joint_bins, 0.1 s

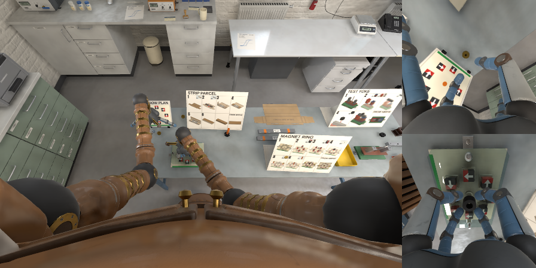R joints -75 11 43 77 -8 -84 79, 486 95 68, 2 0 -100, 70 -71 1, 46, tips 0 -33 179, 32 0 179, 0 33 179, -33 0 179. L joints -9 16 22 78 -6 -93 -13, 646 324 134, 0 0 -100, -100 0 0, 45, tips 0 32 178, 146 0 158, 0 -32 179, -146 0 157. Torso joints 742. Base. Head 0 63. Camera 100 2 1106, 45 0 -89, 0 -100 0

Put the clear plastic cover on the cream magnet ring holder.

127 127 128 132 129 125 129 61 128 128 128 128 128 128 128 128 128 128 128 128 128 128 128 128 128 128 128 58 128 128 128 128 128 128 128 128 128 128 128 128 128 128 128 128 128 128
